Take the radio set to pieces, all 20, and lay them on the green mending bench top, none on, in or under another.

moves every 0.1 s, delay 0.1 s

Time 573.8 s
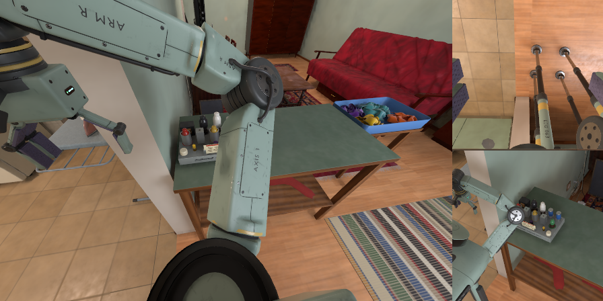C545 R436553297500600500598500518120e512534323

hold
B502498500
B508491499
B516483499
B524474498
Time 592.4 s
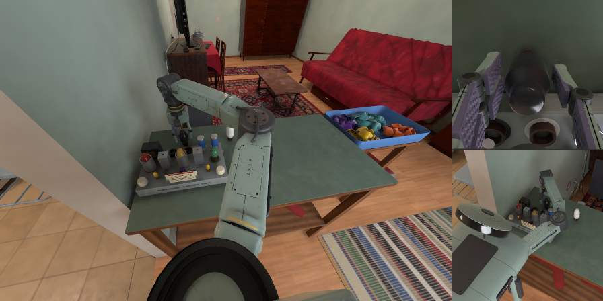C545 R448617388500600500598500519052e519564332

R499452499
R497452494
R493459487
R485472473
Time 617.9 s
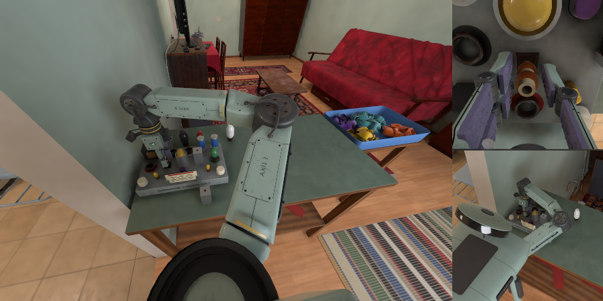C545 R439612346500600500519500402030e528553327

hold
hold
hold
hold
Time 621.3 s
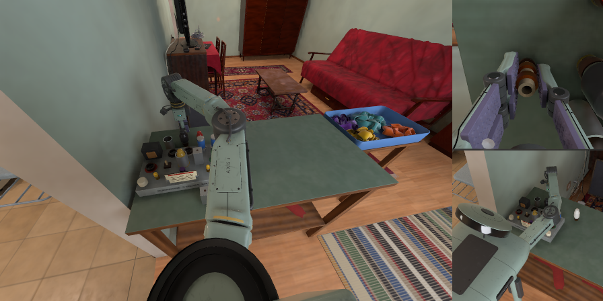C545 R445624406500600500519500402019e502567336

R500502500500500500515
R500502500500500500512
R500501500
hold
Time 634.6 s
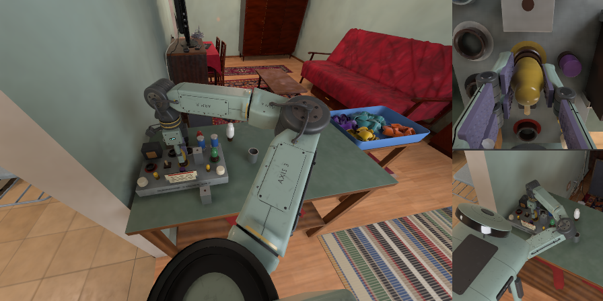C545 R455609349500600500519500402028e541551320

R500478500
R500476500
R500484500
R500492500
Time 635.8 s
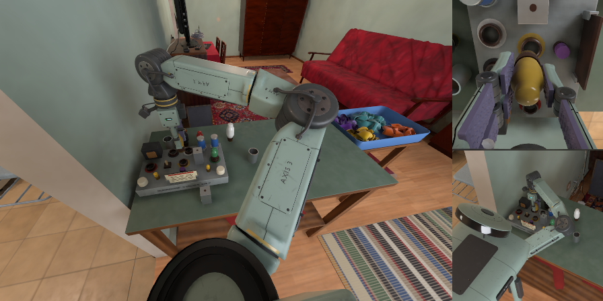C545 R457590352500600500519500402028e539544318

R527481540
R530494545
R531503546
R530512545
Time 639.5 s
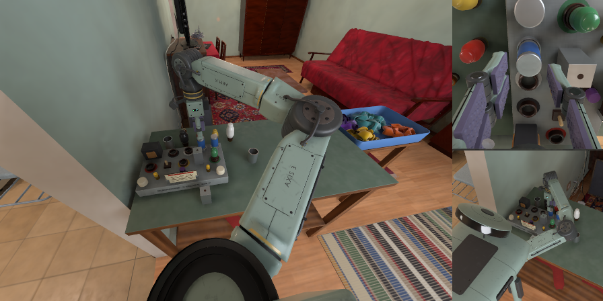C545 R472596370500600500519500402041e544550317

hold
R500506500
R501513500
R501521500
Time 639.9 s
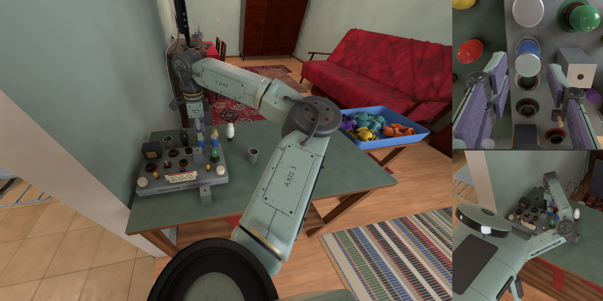C545 R472598370500600500519500402041e544550317

R500524500
R500521500
R500514500
R500507500
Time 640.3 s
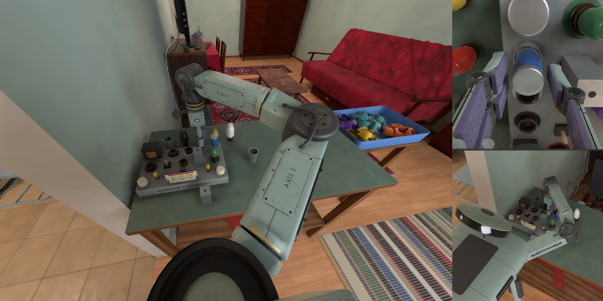C545 R472606370500600500519500402041e546554318

R500504500
R500502500
hold
R500500500500500500479
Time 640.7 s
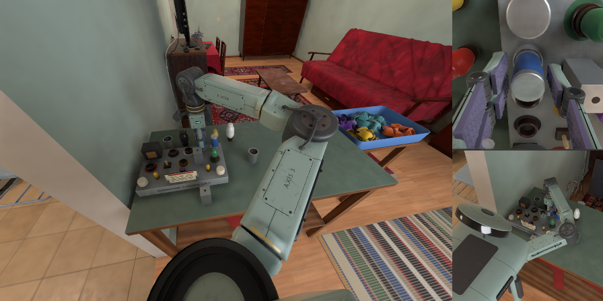C545 R472608370500600500519500402042e546555318

hold
hold
hold
hold
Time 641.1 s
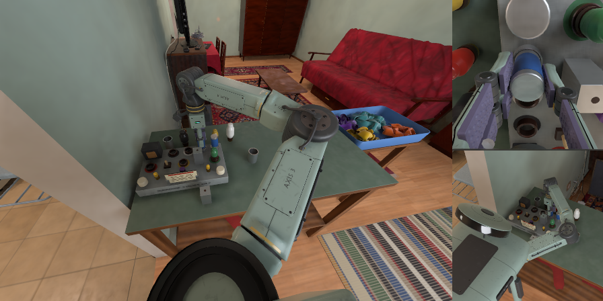C545 R472608370500600500519500402030e546555318

hold
hold
hold
hold
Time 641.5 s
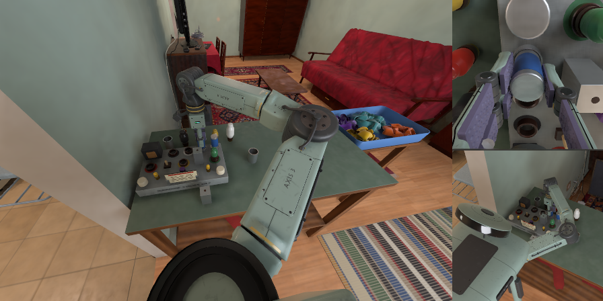C545 R472608370500600500519500402029e546555318

hold
R500497500
R500494500
R500486500
R500478500
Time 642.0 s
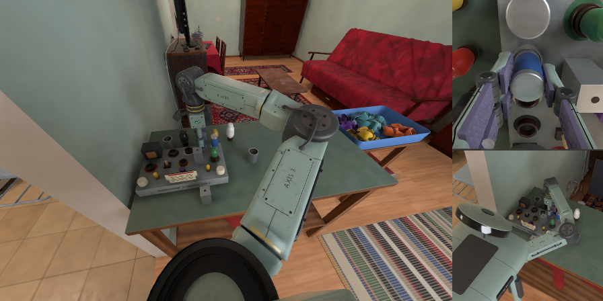C545 R472607369500600499519499402029e546555318

R500477500
R500484500
R500492500
hold
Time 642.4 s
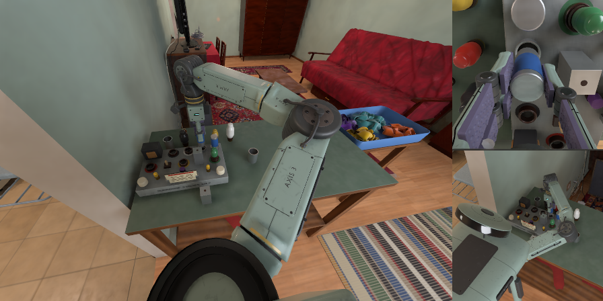C545 R472599370500600500519500402029e545552317

hold
hold
R500489500
R502475500
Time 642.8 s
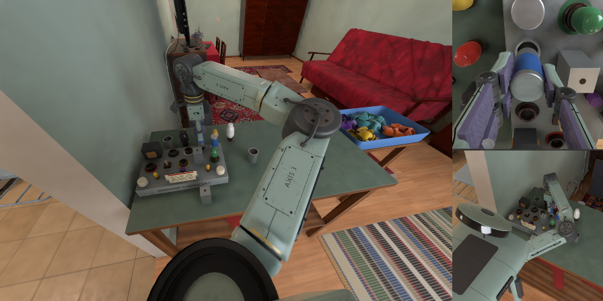C545 R472599369500600500519500402029e545551317

R509460503
R519456506
R533462510
R545475512
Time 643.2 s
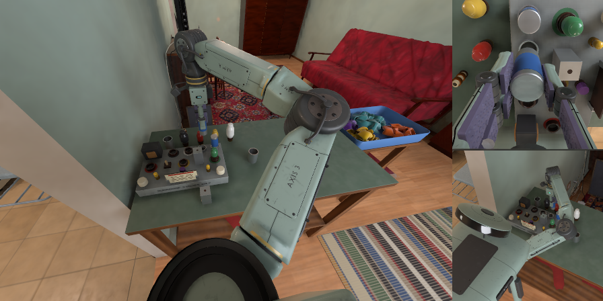C545 R478583371500600500519500402029e544545315

R552495514
R551511514
R545527513
R537539511
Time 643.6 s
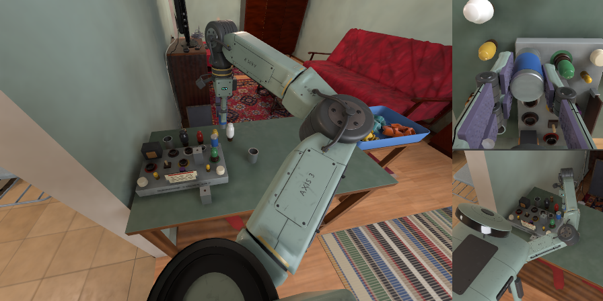C545 R498582377500600500519500402029e551546310

R525549507
R514553504
R507556502
R502551500
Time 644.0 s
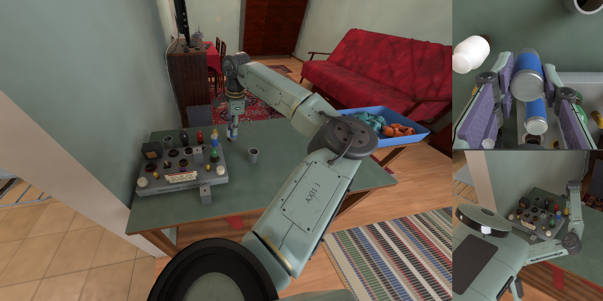C545 R508603380500600500519500402029e559556307

R500540499
R500527500
R500514500
R500507500
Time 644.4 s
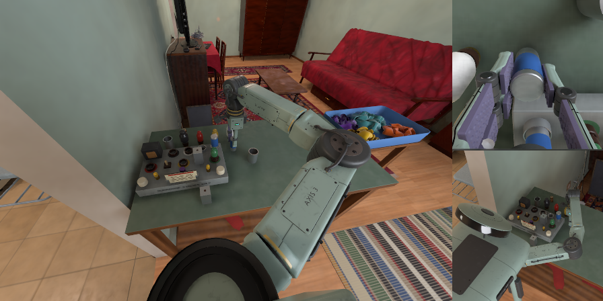C545 R508618380500600500519500402029e561564307

R500503500
R499502500500500500514
R499501500500500500512
R500501500
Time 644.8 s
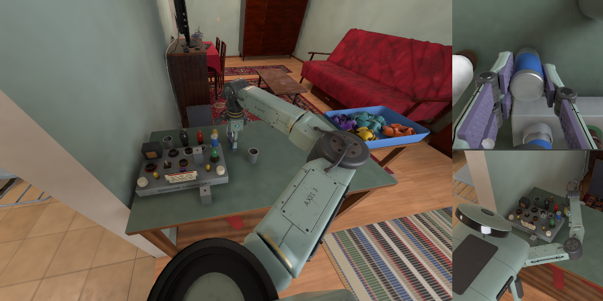C545 R508619380500600500519500402032e561565307

hold
hold
hold
R499490500
R499478500
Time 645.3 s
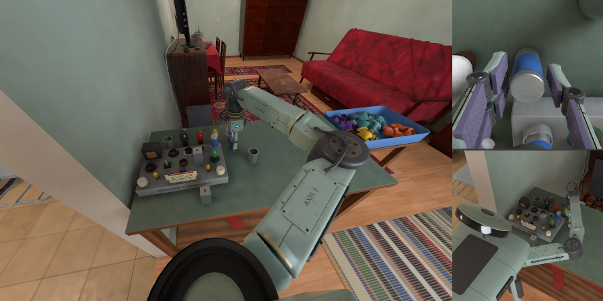C545 R508619380500600500519500402041e562565307

R495464498
R491455496
R480455493
R470460490
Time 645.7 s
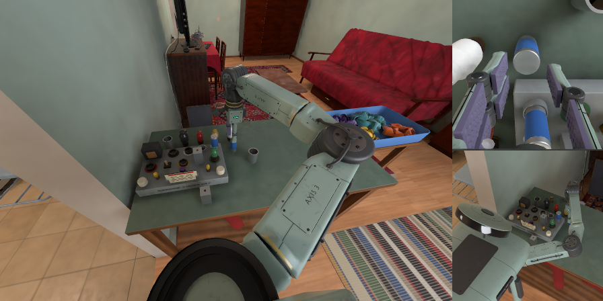C545 R506606379500600500519500402041e560559307

R462475488
R461488487
R469499489
R480505493
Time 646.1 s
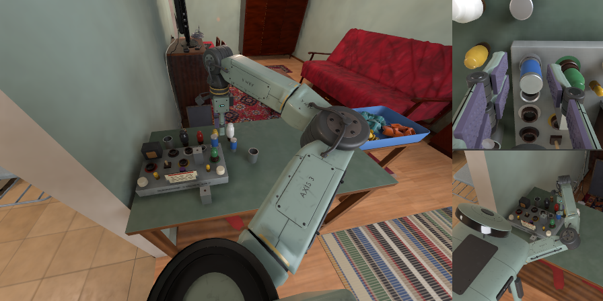C545 R492595374500600500519500402041e553552311

R492506497
hold
hold
hold
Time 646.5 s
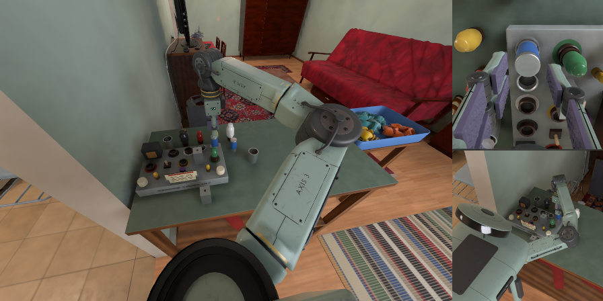C545 R486596372500600500519500402041e552552312

R500506500
R500512500
R500520500
R500524500
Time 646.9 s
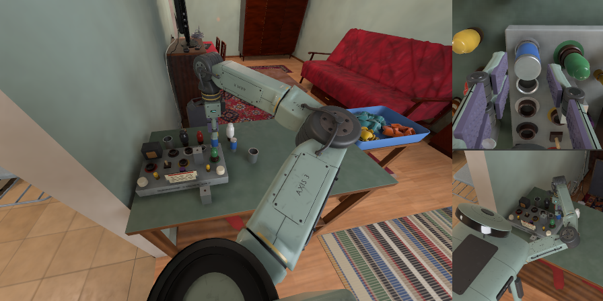C545 R486599372500600500519500402041e552553312

R500522500
R500514500
R501508500
R500504500
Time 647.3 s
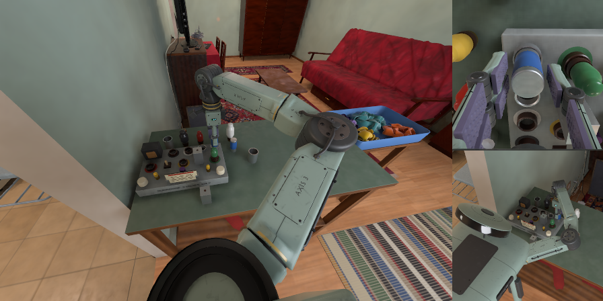C545 R486607372500600500519500402041e553557313

R500502500
hold
hold
R500500500500500500480
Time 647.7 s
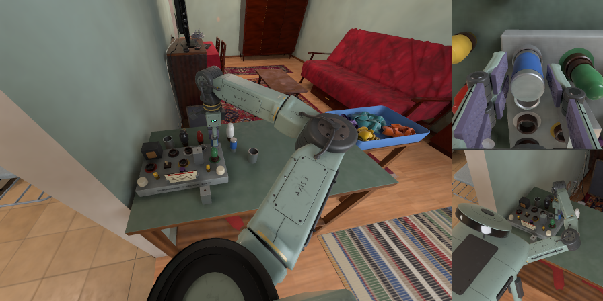C545 R486608372500600500519500402041e554558313

hold
hold
hold
hold
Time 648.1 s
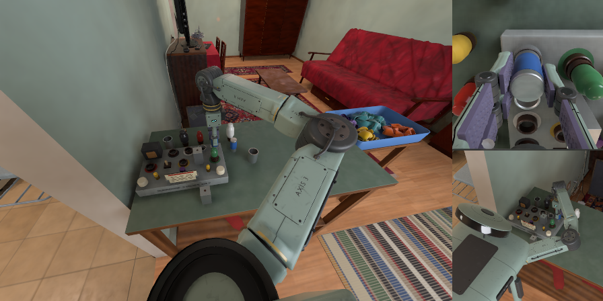C545 R486608372500600500519500402030e554558313

hold
hold
hold
hold
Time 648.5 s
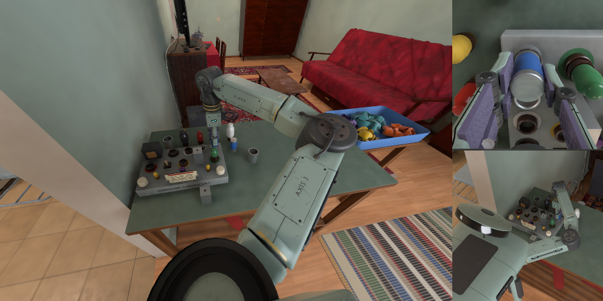C545 R486608372500600500519500402029e554558313

hold
R500497500
R500493500
R500486500
R500478500
R500477500
R500485500
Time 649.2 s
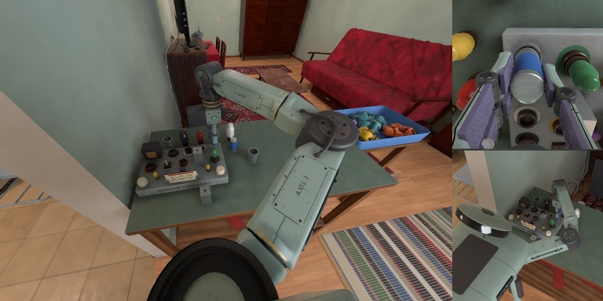C545 R486603372500600500519500402029e553555313

R500493500
R500497500
hold
hold
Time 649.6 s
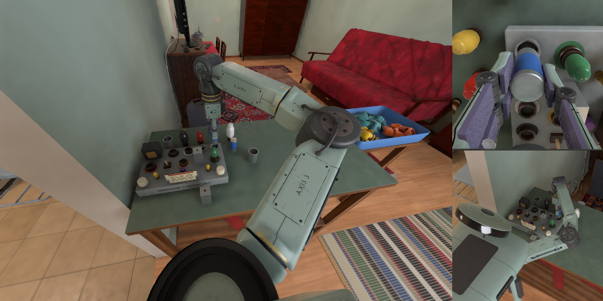C545 R486599372500600500519500402029e552553312

R508497502
R519492505
R533488509
R542486512
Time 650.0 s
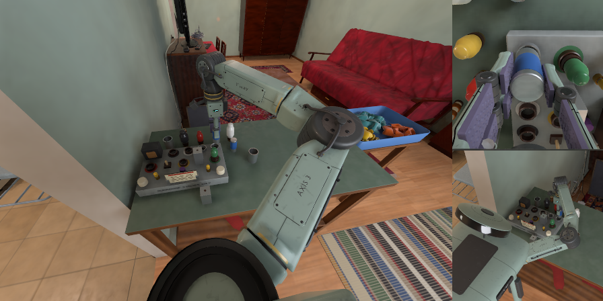C545 R490598373500600500519500402029e554553311

R547488513
R548493513
R548503513
R545513512
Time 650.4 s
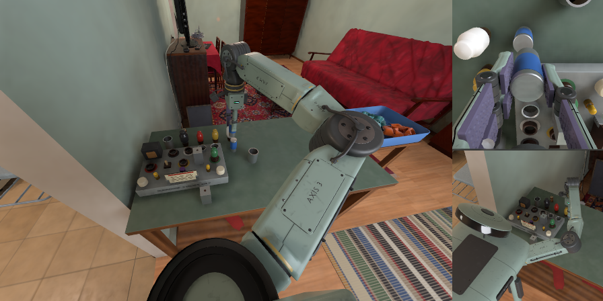C545 R508593379500600500519500402029e559553306

R537527510
R527538507
R514545504
R505543501
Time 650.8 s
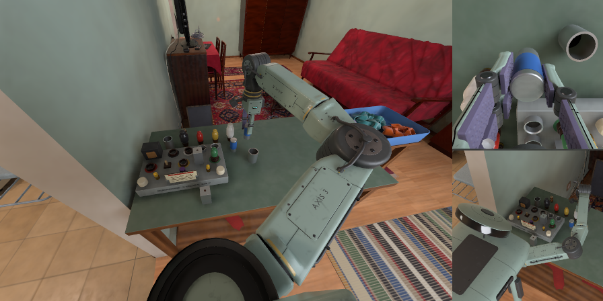C545 R524603383500600499519500402029e563559303

R501533500
R500521500
R499512500
R500507500
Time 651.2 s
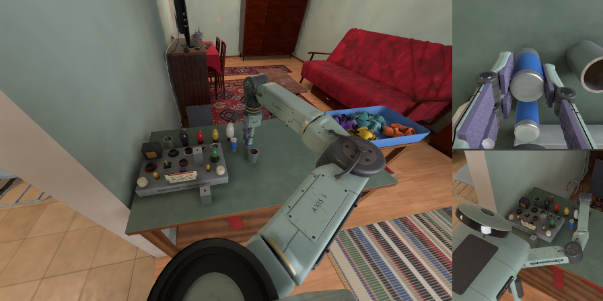C545 R525617383500600500519500402029e566566303

R500503500
R500502500500500500515
R500501500500500500512
hold
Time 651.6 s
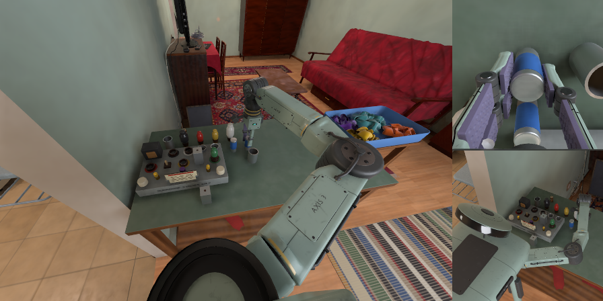C545 R525619383500600500519500402031e566567303

hold
hold
hold
R499489500
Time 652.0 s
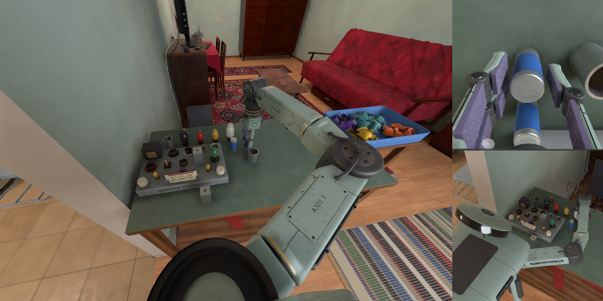C545 R525620383500600500519500402041e566567303

R499477500
R499467499
R496465497
R483472488
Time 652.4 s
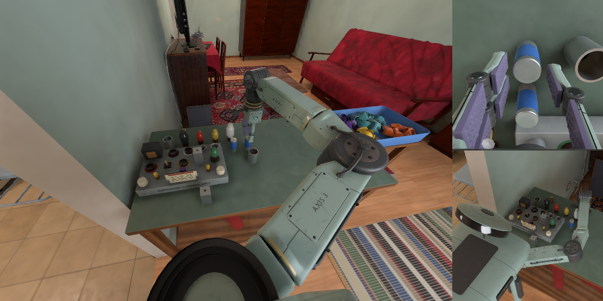C545 R525610383500600500519500402041e565563303

R469482479
R461488472
R458488470
R456487468
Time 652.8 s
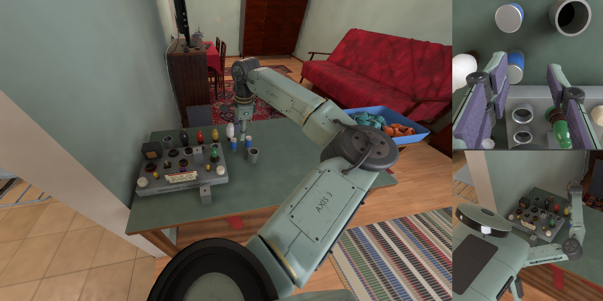C545 R512602374501600500519500402041e564557302

R457488469
R457490469
R460493472
R469497479
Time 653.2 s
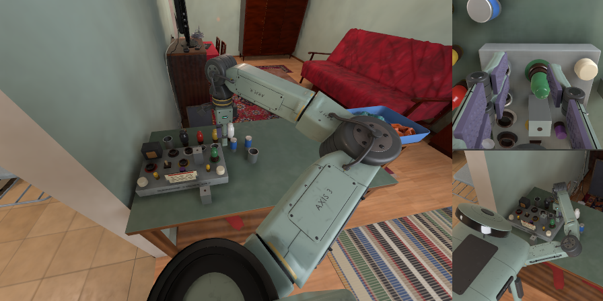C545 R494597361501600501519500402041e562552302

R480501486
R491502494
R497501498
hold
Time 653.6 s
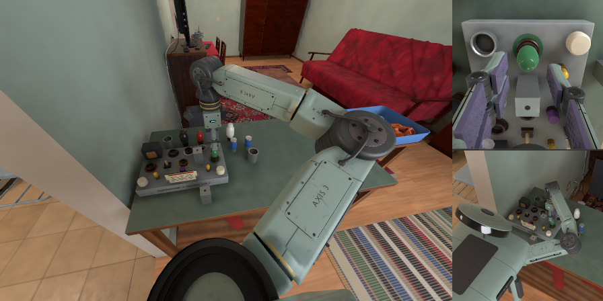C545 R487597356501600500519500402041e560551304

hold
R500507500
R500515500
R500525500
R501530500
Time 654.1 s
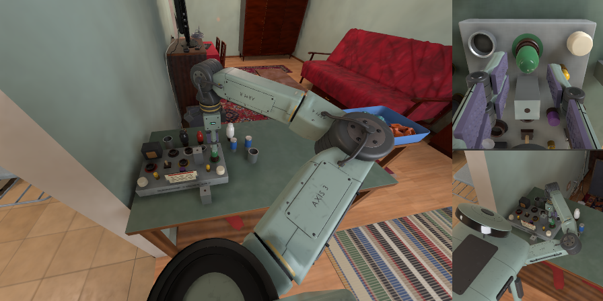C545 R487600356500600500519500402041e560552304

R500524500
R500516500
R500509500
R500505500
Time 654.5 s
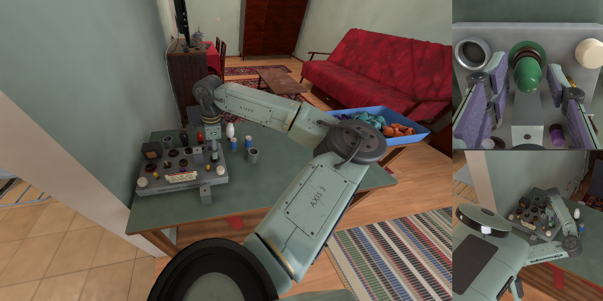C545 R487610356500600500519500402041e561557305

R500502500
hold
hold
R500500500500500500477
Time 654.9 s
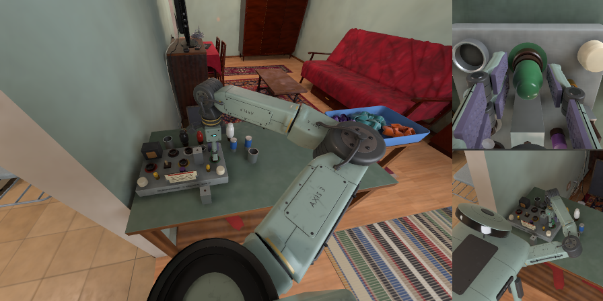C545 R487611356500600500519500402041e562557305

hold
hold
hold
hold
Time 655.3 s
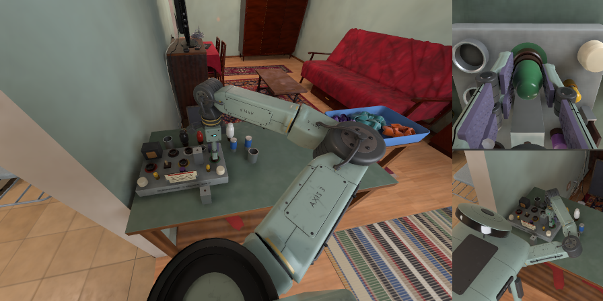C545 R487611356500600500519500402028e562557305

hold
hold
hold
hold
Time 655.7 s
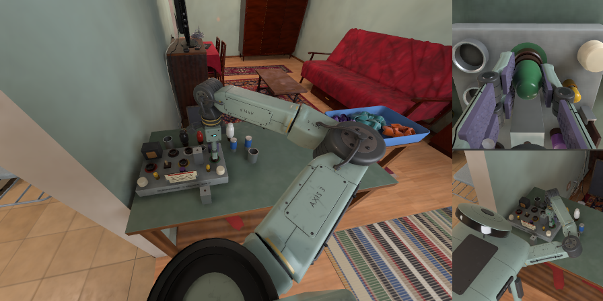C545 R487611356500600500519500402026e562557305

hold
R500497500
R500493500
R500486500
R500478500
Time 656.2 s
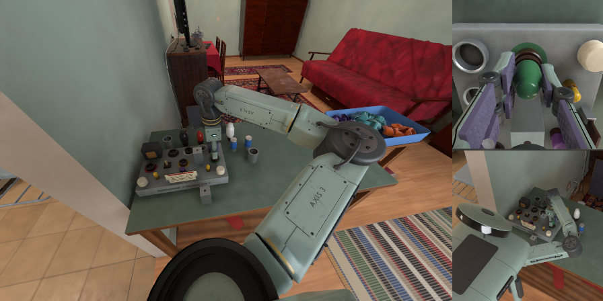C545 R487611355500600499519499402026e562557305

R500477500
R500485500
R500492500
hold
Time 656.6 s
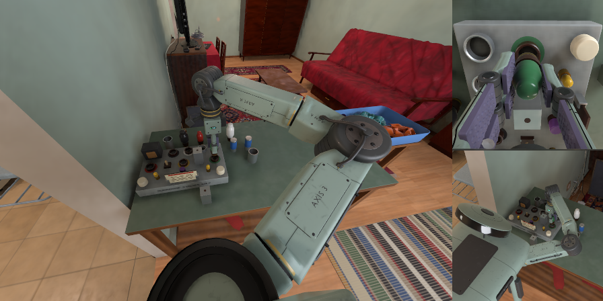C545 R487603356500600500519500402026e561554304

hold
hold
R509501502
R519501504
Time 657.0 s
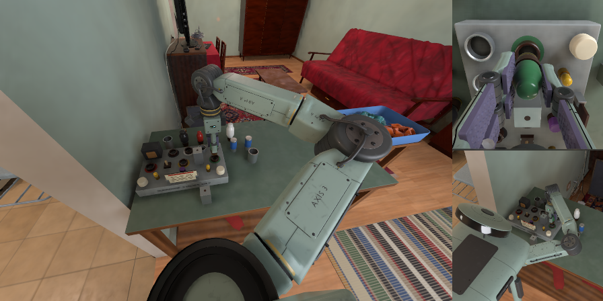C545 R487602356500600500519500402026e560553304

R532504506
R539508508
R543517508
R539525508
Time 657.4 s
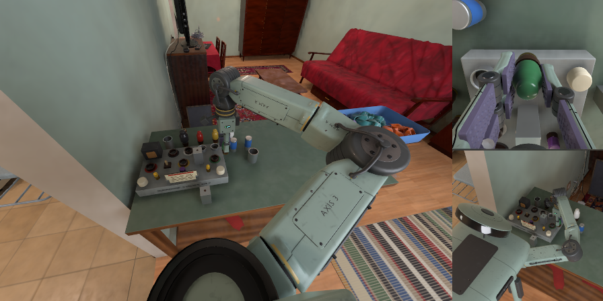C545 R501605359500600500519500402026e566556299

R528532506
R517535504
R507529501
R502520500
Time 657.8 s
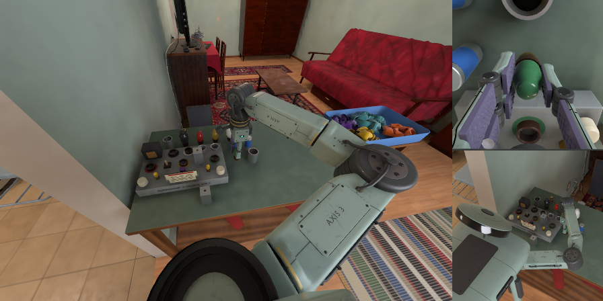C545 R511618361500600499519499402026e571563294

R500510500
R500506500
R500503500
R500502500500500500515
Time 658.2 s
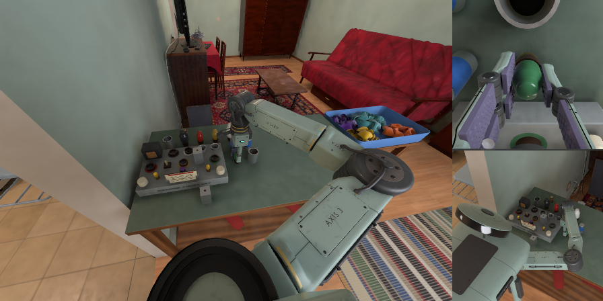C545 R511622361500600500519500402026e572566294

hold
hold
hold
hold
